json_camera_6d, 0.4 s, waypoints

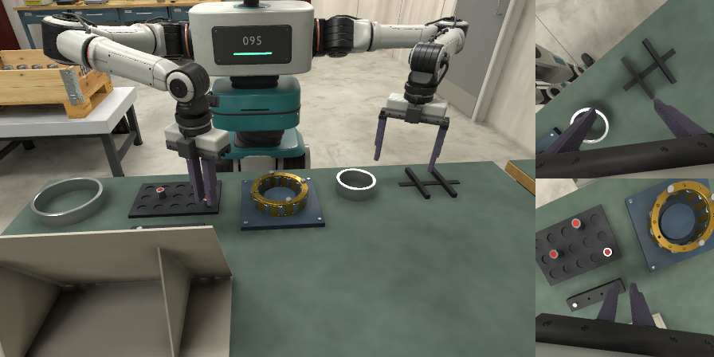R -139 42 766, 2 84 54, 89 23 -39, 22. L 353 -47 888, 1 84 54, 89 24 -39, 122. Base. Camera 1405, -2 -84 -55
{"right": {"position": [-0.139, 0.042, 0.766], "rotation": [0.454, -0.494, 0.742, 0.891, 0.229, -0.393], "gripper": 0.022}, "left": {"position": [0.353, -0.047, 0.888], "rotation": [0.454, -0.490, 0.744, 0.891, 0.236, -0.388], "gripper": 0.122}, "base": [0.000, 0.000, 0.000]}

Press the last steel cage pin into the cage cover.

{"right": {"position": [-0.291, 0.071, 0.752], "rotation": [0.454, -0.494, 0.742, 0.891, 0.234, -0.390], "gripper": 0.022}, "left": {"position": [0.353, -0.047, 0.888], "rotation": [0.454, -0.491, 0.744, 0.891, 0.236, -0.388], "gripper": 0.122}, "base": [0.000, 0.000, 0.000]}
